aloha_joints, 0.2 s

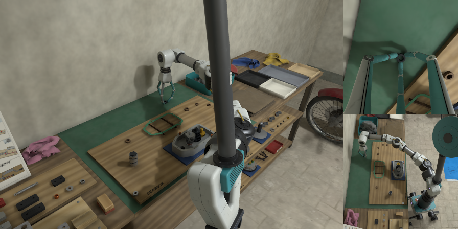R joints 115 56 -109 38 -79 89 -6, 675 -596 12, 0 0 -100, -97 23 0, 25, tips 0 -18 200, 17 10 200, -17 10 200. Torso joints 183. Base. Camera -107 584 872, 43 -70 -56, -84 -54 3
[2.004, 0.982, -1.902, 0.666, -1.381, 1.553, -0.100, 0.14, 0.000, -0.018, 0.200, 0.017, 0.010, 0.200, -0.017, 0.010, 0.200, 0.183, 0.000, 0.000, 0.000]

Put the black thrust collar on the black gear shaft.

[2.003, 0.983, -1.902, 0.667, -1.380, 1.551, -0.099, 0.04, 0.000, -0.006, 0.195, 0.000, 0.000, 0.194, -0.001, 0.001, 0.194, 0.182, 0.000, 0.000, 0.000]
